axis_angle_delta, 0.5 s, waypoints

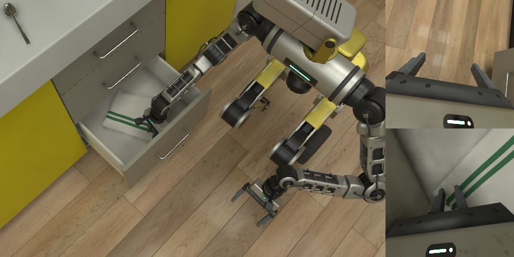R 397 -357 183, 24 -3 -97, -14 -99 0, 24. L 433 152 389, 60 -10 -80, 0 -99 12, 110. Camera 829 137 1765, -33 -22 -92, -68 73 6

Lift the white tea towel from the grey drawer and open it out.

right position: 0.0 0.0 -1.3; rotation: 0.24 0.08 -0.97 0.1; gripper: 2.1
left position: 0.0 0.0 0.0
